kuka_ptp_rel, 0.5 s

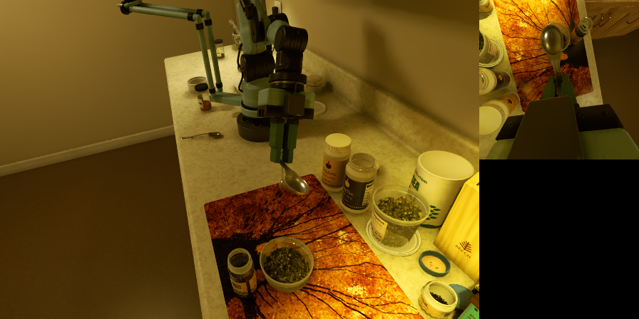R joints -44 -16 117 -19 62 2, 296 200 157, 53 12 -84, 64 -71 31, 14. Camera 681 374 486, -64 -46 -61, -50 86 -12

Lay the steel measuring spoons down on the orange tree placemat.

PTP_REL {A1 14.07, A2 -16.00, A3 5.86, A4 35.87, A5 -15.85, A6 -47.92}
GRIP(0.2)
